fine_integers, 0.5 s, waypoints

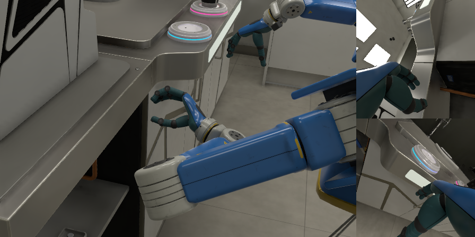R 510 -321 853, 0 0 -100, 100 0 0, 96, tips 15 -12 123, 21 106 124, 4 106 125. L 569 83 816, 92 34 -20, -37 59 -72, 35, tips 15 -22 124, 21 -72 125, 4 -72 125. Base. Camera -17 948 1372, 45 -75 -48, -84 -54 6
51030,-32149,85298,-22189,-22205,-10,9600,1504,-1191,12311,2122,10562,12426,404,10615,12531,56858,8306,81639,-9907,14844,-3438,3539,1520,-2165,12408,2106,-7201,12516,418,-7207,12485,0,0,0

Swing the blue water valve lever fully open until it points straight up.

50966,-32152,80132,-22189,-22202,17,9600,1501,-1189,12311,2123,10560,12426,403,10614,12531,56830,8288,76534,-9911,14843,-3465,3555,1536,-2160,12405,2103,-7209,12515,420,-7223,12491,12,-14,-1
